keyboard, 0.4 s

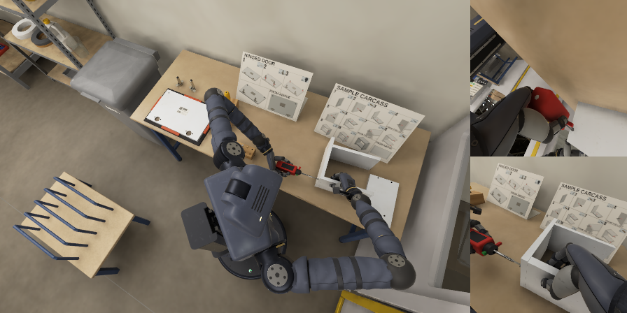R 343 1169 354, -36 91 19, 31 -8 95, 9, tips 13 32 124, 20 56 125, 3 55 125, -13 54 121, -28 53 109. L 147 1187 437, 92 2 -39, 32 -65 70, 25, tips 42 -29 120, 17 -74 125, 3 -64 122, -12 -65 121, -28 -67 109. Base. Camera 1282, -10 91 40, 99 11 0

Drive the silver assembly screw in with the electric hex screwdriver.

R> x9 L> d1 s1 x15
